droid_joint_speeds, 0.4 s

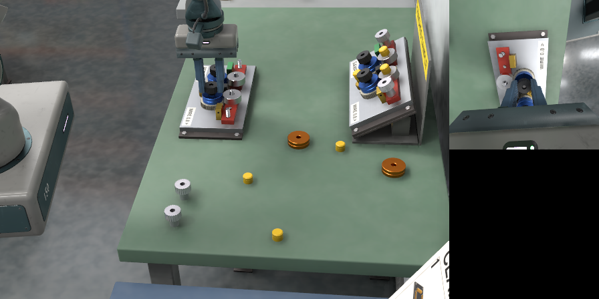R joints -53 33 -32 119 30 36 98, 447 201 58, 0 0 -100, -99 12 0, 24. Torso joints 574. Base. Camera 501 -985 790, -3 80 -60, 100 -2 -7

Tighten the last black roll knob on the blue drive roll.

[-0.11, 0.04, -0.13, 0.01, 0.13, 0.03, 0.48, 0.88, 0.000, 0.000, 0.000, 0.000]
